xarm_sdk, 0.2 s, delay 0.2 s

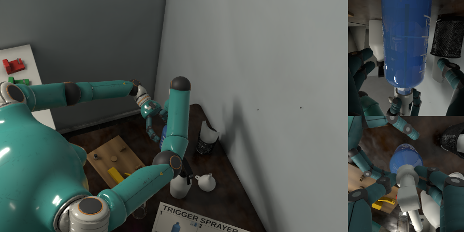R 584 11 860, 0 0 -100, 60 -80 0, 25, tips 0 -21 145, 12 21 146, -12 21 146. L 584 33 777, 4 -98 -21, 100 4 0, 102, tips 0 60 145, 12 -59 147, -12 -59 147. Base. Camera -138 -643 2300, 42 39 -82, 78 -62 11
right.set_servo_cartesian([583.7, 10.7, 860.2, 180.0, 0.1, 37.1])
right.set_gripper_position(166)
right.move_thumb(0.0, -20.8, 144.7)
right.move_index(11.5, 20.8, 146.3)
right.move_middle(-11.5, 21.1, 146.0)
left.set_servo_cartesian([583.5, 32.6, 777.3, 179.4, 77.7, 91.7])
left.set_gripper_position(689)
left.move_thumb(0.0, 60.2, 145.5)
left.move_index(11.5, -59.4, 146.6)
left.move_middle(-11.5, -58.9, 146.7)
base.move(0.0, 0.0, 0.0)

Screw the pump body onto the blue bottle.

right.set_servo_cartesian([582.9, 10.2, 863.6, 179.9, 0.2, 79.3])
right.set_gripper_position(65)
right.move_thumb(0.0, 8.8, 129.9)
right.move_index(11.5, -3.9, 136.2)
right.move_middle(-11.5, -1.4, 137.4)
left.set_servo_cartesian([582.3, 68.9, 790.5, 179.5, 77.9, 91.8])
left.set_gripper_position(724)
left.move_thumb(0.0, 63.0, 145.4)
left.move_index(11.5, -61.9, 146.6)
left.move_middle(-11.5, -61.8, 146.7)
base.move(0.0, -0.1, 0.0)
